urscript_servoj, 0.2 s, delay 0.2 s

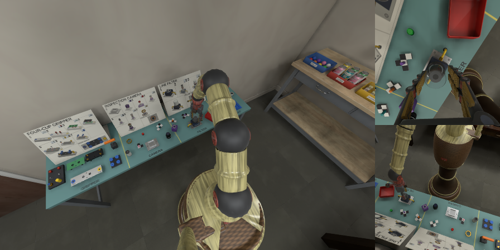R joints 13 45 30 72 0 33 -141, 666 -142 87, 0 0 -100, -78 -62 0, 61. Torso joints 385. Camera 46 165 1063, 50 -19 -84, -35 -94 0
servoj([0.2203, 0.7831, 0.5256, 1.2562, -0.0031, 0.5675, -2.4603])
rq_move(137)
set_torso([0.385])

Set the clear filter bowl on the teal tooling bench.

servoj([0.2186, 0.7810, 0.5292, 1.2551, -0.0086, 0.5637, -1.9572])
